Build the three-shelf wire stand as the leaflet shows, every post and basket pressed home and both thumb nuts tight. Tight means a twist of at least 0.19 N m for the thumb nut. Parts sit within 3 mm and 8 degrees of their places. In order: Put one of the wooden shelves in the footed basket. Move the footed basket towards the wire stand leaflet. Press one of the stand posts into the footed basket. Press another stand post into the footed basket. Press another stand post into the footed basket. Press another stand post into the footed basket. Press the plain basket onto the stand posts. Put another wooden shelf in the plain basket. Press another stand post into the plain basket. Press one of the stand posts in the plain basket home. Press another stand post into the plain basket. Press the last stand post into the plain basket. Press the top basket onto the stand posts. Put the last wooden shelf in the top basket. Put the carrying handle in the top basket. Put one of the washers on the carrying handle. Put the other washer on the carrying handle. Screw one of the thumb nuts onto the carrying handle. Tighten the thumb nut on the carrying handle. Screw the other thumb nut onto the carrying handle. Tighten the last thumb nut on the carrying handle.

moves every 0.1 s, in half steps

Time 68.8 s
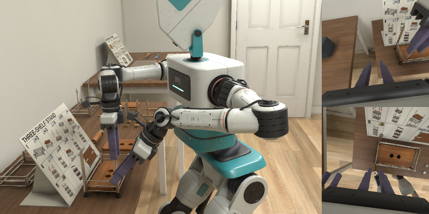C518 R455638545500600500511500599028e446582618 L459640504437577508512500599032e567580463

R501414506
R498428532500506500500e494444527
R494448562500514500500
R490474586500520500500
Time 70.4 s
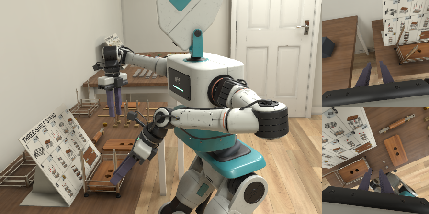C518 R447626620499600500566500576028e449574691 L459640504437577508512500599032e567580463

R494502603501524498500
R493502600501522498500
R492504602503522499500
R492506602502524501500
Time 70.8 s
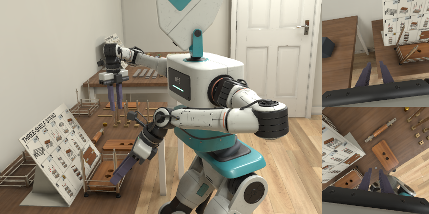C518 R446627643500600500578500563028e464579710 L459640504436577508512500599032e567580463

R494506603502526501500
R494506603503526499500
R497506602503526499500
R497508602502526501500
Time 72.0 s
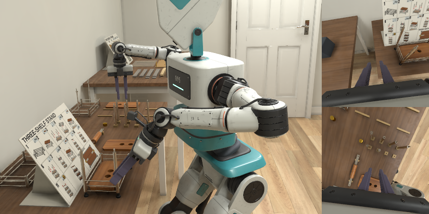C518 R446634709501600501600499507028e515582730 L459641504437577508512500599032e567579463

R504516598502526501500
R503528588501524503500
R504542571502518501500
R500550540503510499500
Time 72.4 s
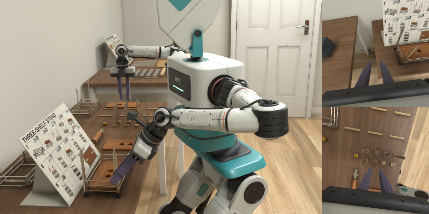C518 R447641726500600500600500491028e521581730 L459640505437577508512500599032e567579463

R499554513500504500500
R499556502
R499554502e500508500
R498550499502500501500
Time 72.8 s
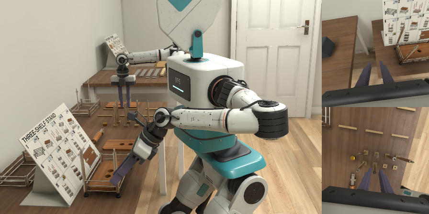C518 R447653727501600500600499490028e521581730 L459640504437577507512500599032e567580463

R498548499
R498546499
R498542499
R498530499
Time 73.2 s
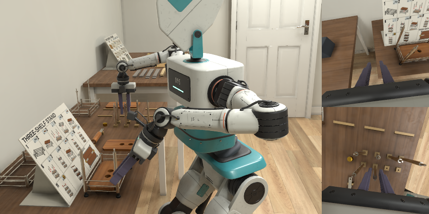C518 R446663727500600501600500490028e520582730 L459640504437577507512500599032e567580463

R500518500
R500508500
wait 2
R500500500500500500472
hold
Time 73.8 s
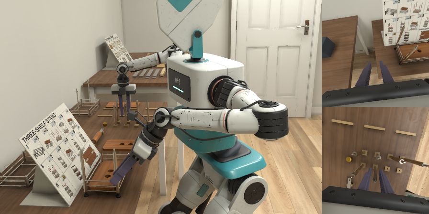C518 R446664727500600501600500490028e520582730 L459640504437577508512500599032e567580463

hold
hold
hold
hold
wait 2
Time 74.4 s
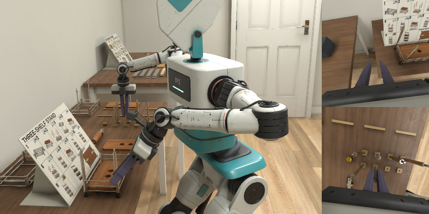C518 R446664727500600501600500490011e520582730 L459640504437577508512500599032e567580463

R500496500
R500490500
R500480500
R500472500e504504500
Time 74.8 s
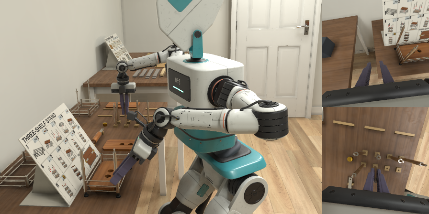C518 R446661727500600501600500490011e520581730 L459640504437577507512500599032e567580463

R501456498
R500444496
R501436484500496500500
R499438468500490500500
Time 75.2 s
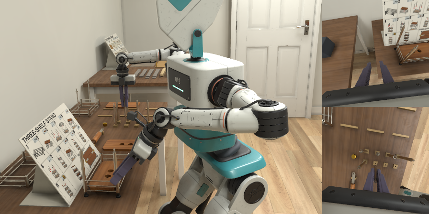C518 R446649724500600501600500492011e521581730 L459640504437577508511500599032e567580463

R502454442501484498500e490506501
R502472416499478497500
R500484403498474499500
R500492400498472499500
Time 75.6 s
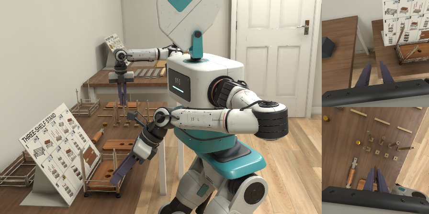C518 R446643706500600501600500509011e518582730 L459640504437577507512500599032e567580463

R499496397498472499500
R499496397498472499500
R499492397499470502500
R499490397499470502500
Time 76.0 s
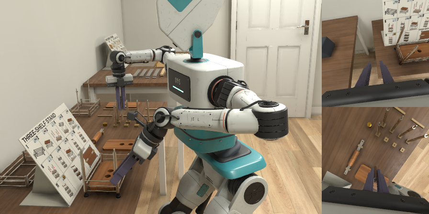C518 R446642684499600502595500531011e507582730 L459640504437577507511500599032e567580463

R496492398498468499500
R494496401498466499500
R489496405498466499500
R486496406498466499500e407508464
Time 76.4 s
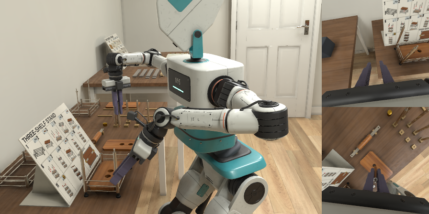C518 R444640663500600501584499554011e488585725 L459640504437577507511500599032e567580463

R484498409498464499500
R485498412499464502500e415504451
R486498418499466502500 Le500504500
R485496424499466502500e432502447
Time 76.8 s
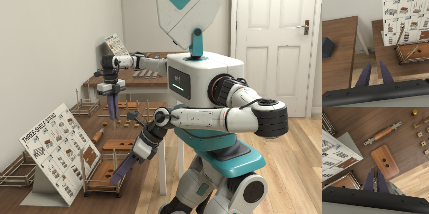C518 R441640644500600501567499574011e468587714 L459641504437577507511500599032e566579463

R483498425498464499500 Le502506501
R480496423498464499500e439498440
R482498424500466500500 Le500504500
R479494425499466502500
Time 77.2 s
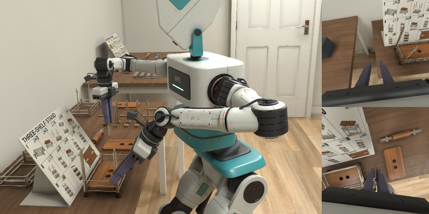C518 R437639628500600501545499589011e454587701 L459640505437577507511500599032e567579463

R480498428499464502500
R477496428499464502500
R480500428499466502500
R483504430499468502500e470496438
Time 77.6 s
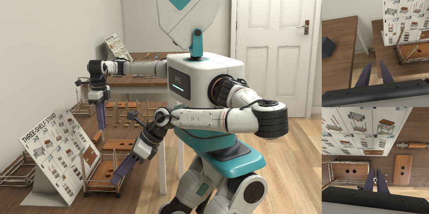C518 R432639612500600501520499598011e445588686 L459640504437577507511500599032e567579463

R486516444499476502500
R490524460498486499500
R495522478498494499500
R498516492
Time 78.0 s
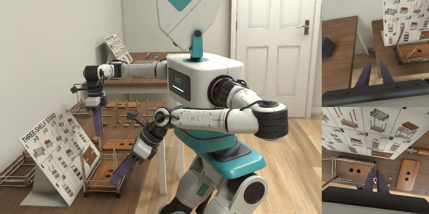C518 R430643605500600501510499599011e442589677 L459640504437577507511500599032e567580463

hold
R500502500
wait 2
R500500500
R500502500
R501506498
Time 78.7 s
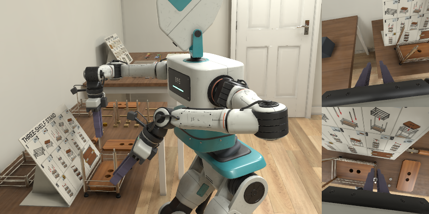C518 R430644605500600500510500599011e442589677 L459640504437577508512500599032e567580463

R499508497
R499510497
R500510500
R500510500
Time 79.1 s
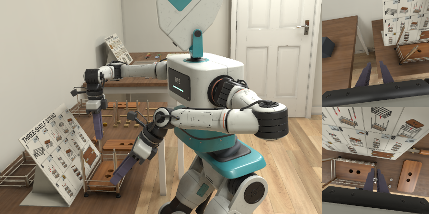C518 R430646604500600500510500599011e442590677 L459640504437577508512500599032e567580463

R500512500
R500512500
R502510501
R502510501
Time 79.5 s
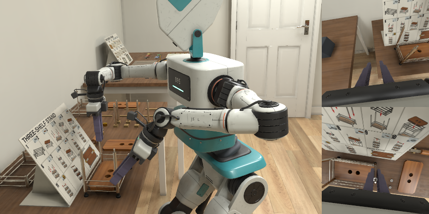C518 R430649604499600500510500599011e442591677 L459640504437577508512500599032e567580463

R500510500
R500508500
R500506500
R500506500
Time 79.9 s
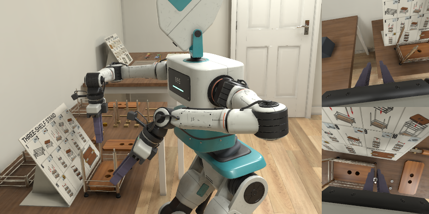C518 R430650604499600500511500599011e442592678 L459640504437577508512500599032e567580463

R500510500
R503514499
R503516499
R500500500
hold
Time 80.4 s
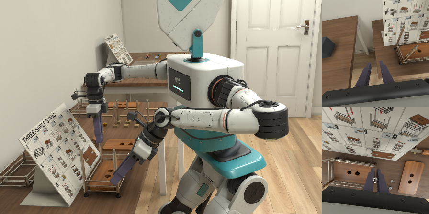C518 R430650604499600500511500599011e442592677 L459641504437577508512500599032e567580463

hold
hold
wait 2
R503500499500500500517
hold
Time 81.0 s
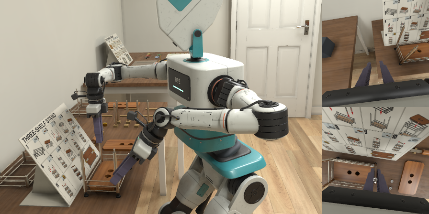C518 R430650604499600500511500599011e442592677 L459640504437577507512500599032e567580463

hold
hold
hold
hold
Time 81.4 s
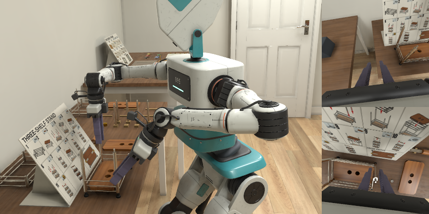C518 R431650604499600500510500599028e442592677 L459640504437577508512500599032e567580463

hold
hold
R500488500
R500472500
R501448498
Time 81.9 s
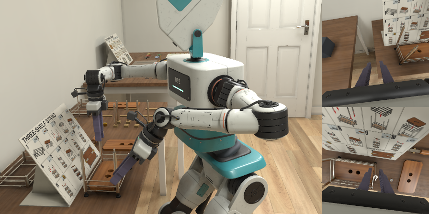C518 R431646604499600500511500599028e442591677 L459640504437577508512500599032e567580463

R500426500
R499414502e499450494
R498416506500502500500e503430502
R498432529500512500500e514436526
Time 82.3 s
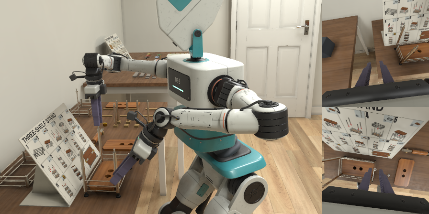C518 R430628605499600500512500599028e442580677 L459640504437577508512500599032e567580463

R498454556500524500500
R499482573501532498500
R497498576501534498500
R498504577500536500500
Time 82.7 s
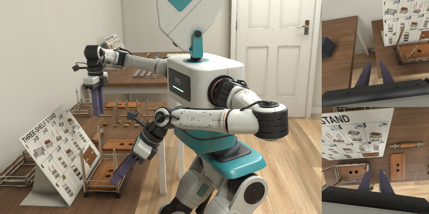C518 R430625621499600500535500594028e447577689 L459640504436577508512500599032e567580463

R498504577500536500500
R498504577500536500500
R499504575501534498500e542504557
R498504577501534498500
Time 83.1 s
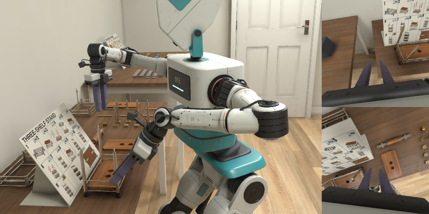C518 R430625637500600500559500581028e456579703 L459640504437577508512500599032e567580463

R498506582500536500500
R500506585502536501500
R501504588503534499500
R499506594501534498500
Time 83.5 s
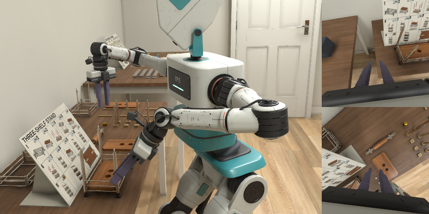C518 R430627656500600500578500562028e468581714 L459640504437577508512500599032e567579463

R499508599500536500500
R500508600500536500500
R501510598501534498500
R503514599503532499500e560516529
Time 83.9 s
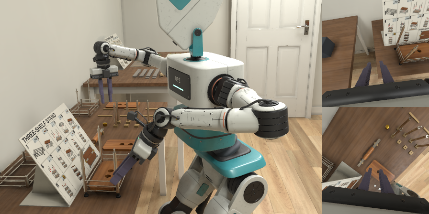C518 R430629678500600500592500540028e483584723 L459640504437577508512500599032e567579463

R504514602502532501500
R504512602502530501500
R502512601502530501500
R500514600501528498500e540510511
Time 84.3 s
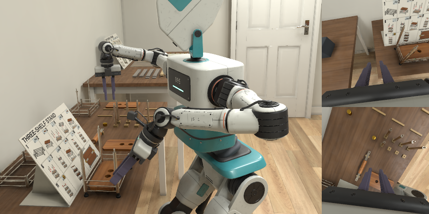C518 R431632700500600500598500517028e496586728 L459640504436577508512500599032e567580463

R500516600501528498500
R500516600502528501500
R501516598502528501500
R503528588502524501500
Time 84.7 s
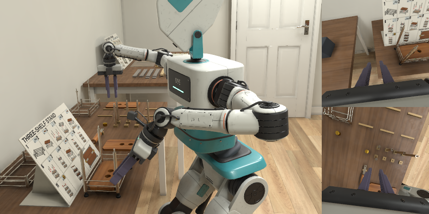C518 R431635721501600500600499497028e502587729 L459640504436577508512500599032e567581463

R501542569502518501500e517506504
R500550540502510501500 Le498494499
R500552512e509504501
R500554500 Le500494500
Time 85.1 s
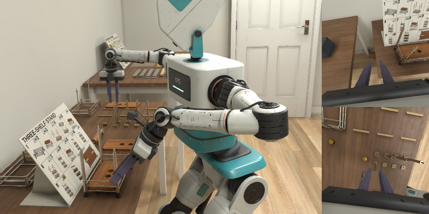C518 R431647728500600500600500490028e506586730 L459641504437577507511500599032e567581463

R500556500e503512499
R500552500 Le498492499
R502552501e500506500
R500546500 Le500494500
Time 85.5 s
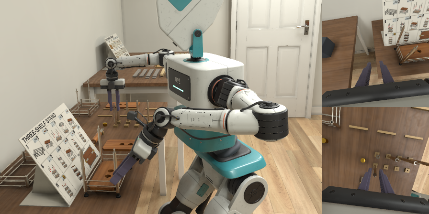C518 R431658729500600500600500490028e506586730 L459641504437577508511500599032e567581463

R500542500e498510499
R500528500
R500520500
R499508497
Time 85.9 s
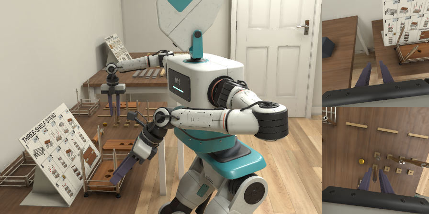C518 R431664729500600500600500490028e506588730 L459640504436577507512500599032e567581463

hold
R500500500
R500500500500500500472
hold
R500500500
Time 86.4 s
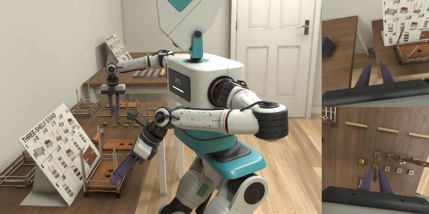C518 R431664728500600500600500490013e506587730 L459640504437577508512500599032e567581463

hold
hold
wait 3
R502496501
R500490500
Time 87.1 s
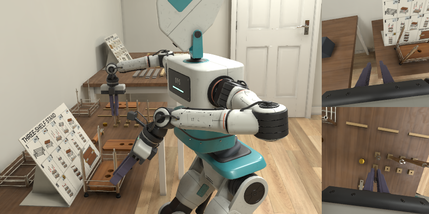C518 R431664728500600500600501490011e506587730 L459640504437577507512500599032e567581463

R501482498
R501472498
R501456498
R499440497
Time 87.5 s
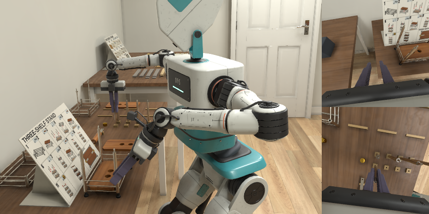C518 R431658728500600500600500490011e507587730 L459640505437577507512500599032e567581463

R501434484501496498500
R505436465501490498500e496506500
R511456438500484500500 Le500496500
R515476417498478499500
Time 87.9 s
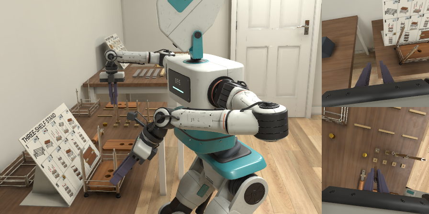C518 R433645721500600501600500497011e507587730 L459640504437577507511500599032e567581463

R521490404498474499500e494502498
R522496398498472499500
R523494396498472499500
R525494397498474499500
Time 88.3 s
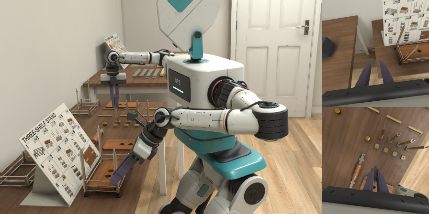C518 R437643699500600501598500518011e505587730 L459640505437577507512500599032e567581463

R526494400498472499500
R524492399498470499500
R523494401498470499500
R523496401498468499500
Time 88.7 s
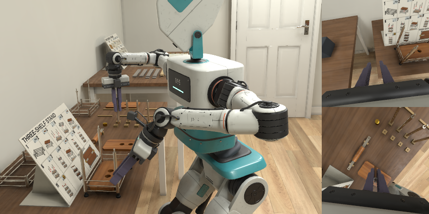C518 R443642678500600501592500538011e496586728 L459640504437577507511500599032e567581463

R524496399498466499500
R524496399498466499500
R525496402498464499500e426488467
R527496406498464499500
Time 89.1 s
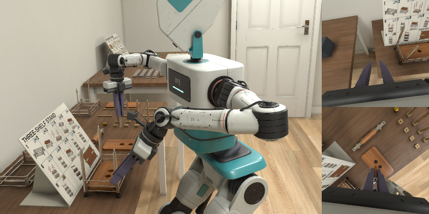C518 R448641656500600501579499561011e480585722 L459640504437577507511500599032e567580463

R526496410498464499500e425484454
R524496414498464499500 Le502506501
R522496414497464501500e429484440
R519496417498464499500 Le502508501
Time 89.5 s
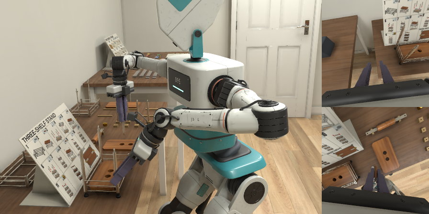C518 R453640637500600501560499580011e463583710 L459641504437577507511500599032e567579463

R518494419500464500500e435476430
R519498422500466500500
R519494422497466501500
R522498421498464499500
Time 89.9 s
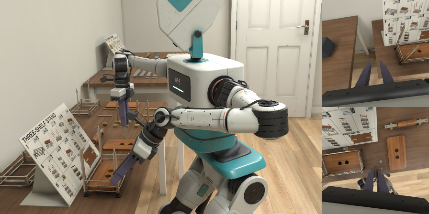C518 R457639620499600501536499593011e450579693 L459640504437577507511500599032e567580463

R519500422498464499500
R518504426498466499500
R514516440497474501500
R510526459499486502500
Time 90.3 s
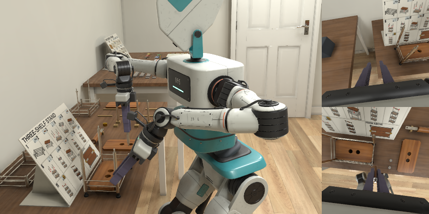C518 R461640604500600501513499599011e442579676 L459640504437577507511500599032e567580463

R502524478500494500500
R499514490
hold
hold
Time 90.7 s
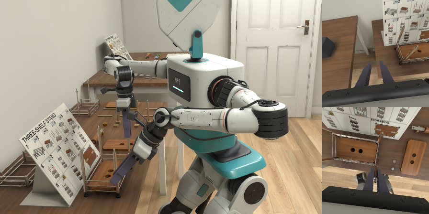C518 R461644601500600501510499599011e441581673 L459640505437577507512500599032e567580463

hold
R500502500
hold
R500504500
R501506498
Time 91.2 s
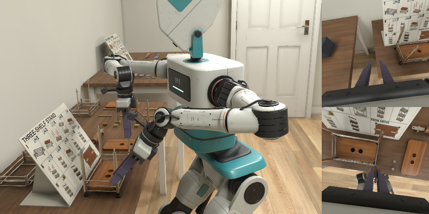C518 R461644601500600501510499599011e441581673 L459640504437577508512500599032e567580463

R500510496
R499510497
R498510499
R498510499
